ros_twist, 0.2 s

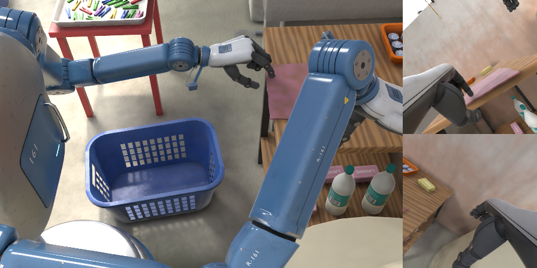R 863 23 1067, 0 0 -100, 100 0 0, 136, tips 21 -15 175, 30 148 177, 6 149 178, -18 150 173, -40 147 146. L 685 474 816, 70 1 -72, -72 -1 -70, 31, tips 21 -22 177, 22 -86 178, 9 -62 105, -14 -57 94, -30 -55 85. Camera 538 -541 1830, -4 61 -79, 100 1 -5

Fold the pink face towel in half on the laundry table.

right_twist: {linear: {x: 0.000, y: 0.000, z: 0.000}, angular: {x: 0.00, y: 0.00, z: 0.00}}
right_gripper: {position: 0.136}
right_thumb: {thumb_x: 0.000, thumb_y: 0.000, thumb_z: 0.000}
right_index: {index_x: 0.000, index_y: 0.000, index_z: 0.000}
right_middle: {middle_x: 0.000, middle_y: 0.000, middle_z: 0.000}
right_ring: {ring_x: 0.000, ring_y: 0.000, ring_z: 0.000}
right_little: {little_x: 0.000, little_y: 0.000, little_z: 0.000}
left_twist: {linear: {x: 0.000, y: 0.000, z: 0.000}, angular: {x: 0.00, y: 0.00, z: 0.00}}
left_gripper: {position: 0.028}
left_thumb: {thumb_x: 0.000, thumb_y: 0.000, thumb_z: 0.000}
left_index: {index_x: 0.002, index_y: 0.018, index_z: 0.000}
left_middle: {middle_x: 0.000, middle_y: 0.000, middle_z: 0.000}
left_ring: {ring_x: 0.000, ring_y: 0.000, ring_z: 0.000}
left_little: {little_x: 0.000, little_y: 0.000, little_z: 0.000}
